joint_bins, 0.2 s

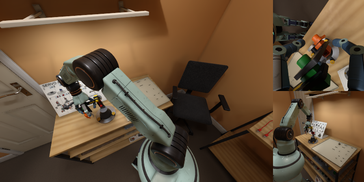R joints -12 40 79 7 75 24, 485 135 986, -34 6 -94, 90 -25 -35, 75, tips 0 -45 147, 40 23 147, -40 23 147. Torso joints 302. Base. Head -48 48. Camera 23 151 1553, 45 -50 -74, -74 -67 0

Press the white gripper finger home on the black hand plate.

128 128 128 128 128 128 118 128 130 128 126 126 128 130 127 128 128 128 128 128 128 128
